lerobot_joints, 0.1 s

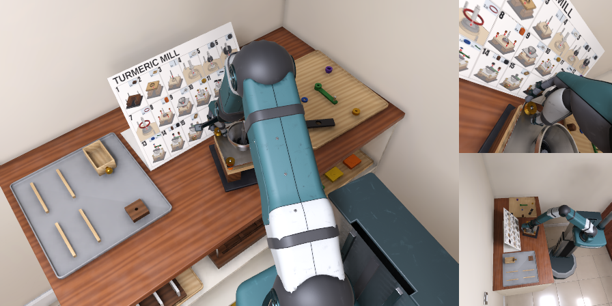R joints 106 54 95 -6 -1, -95 -605 102, -1 0 -100, -26 -96 0, 5, tips -1 32 124, 30 60 125, 7 43 70. Torso joints 861. Base. Camera 261 133 1029, -29 -55 -78, -88 48 -1
{"j1.pos": 105.7, "j2.pos": 53.8, "j3.pos": 95.1, "j4.pos": -6.0, "j5.pos": -0.6, "grip.pos": 5, "thumb_x.pos": -0.6, "thumb_y.pos": 31.8, "thumb_z.pos": 124.2, "index_x.pos": 30.3, "index_y.pos": 59.7, "index_z.pos": 125.3, "middle_x.pos": 6.9, "middle_y.pos": 43.4, "middle_z.pos": 70.4, "t1.pos": 861.3, "forward.pos": 0.0, "left.pos": 0.0, "turn_left.pos": 0.0}

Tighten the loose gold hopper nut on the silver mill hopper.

{"j1.pos": 105.8, "j2.pos": 53.8, "j3.pos": 95.1, "j4.pos": -6.0, "j5.pos": -0.6, "grip.pos": 0, "thumb_x.pos": 10.3, "thumb_y.pos": 46.5, "thumb_z.pos": 122.2, "index_x.pos": 22.7, "index_y.pos": 44.7, "index_z.pos": 120.8, "middle_x.pos": 6.8, "middle_y.pos": 43.4, "middle_z.pos": 70.0, "t1.pos": 861.2, "forward.pos": -0.1, "left.pos": 0.0, "turn_left.pos": 0.0}
